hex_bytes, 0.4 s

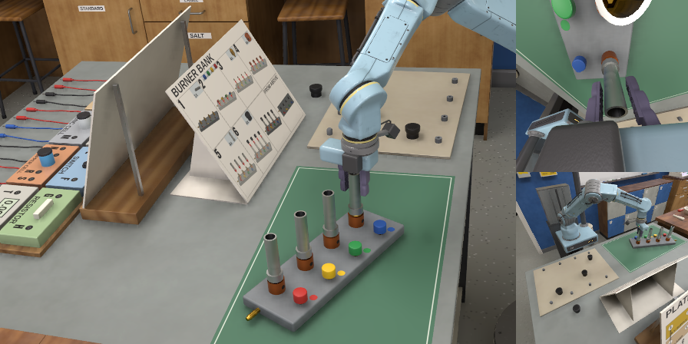R 116 750 1140, 0 100 0, -83 0 56, 31. Base. Camera 860, -6 52 85, 99 11 0

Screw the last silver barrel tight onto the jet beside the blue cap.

7C38127FE7FF7FF42D90A800800800
